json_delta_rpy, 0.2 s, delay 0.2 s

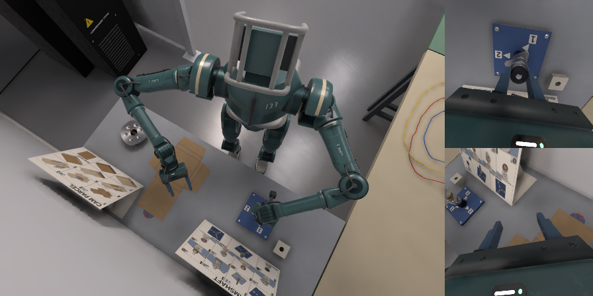R 474 -219 190, 58 40 -71, 58 -81 1, 72. L 474 149 133, 0 -1 -100, 35 94 -1, 32. Base. Camera 534 50 1304, -25 -13 -96, -28 96 -5

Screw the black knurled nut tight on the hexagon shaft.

{"left": {"rotation": {"roll": -0.1, "pitch": -0.1, "yaw": -0.3}, "grip": 0.00}}
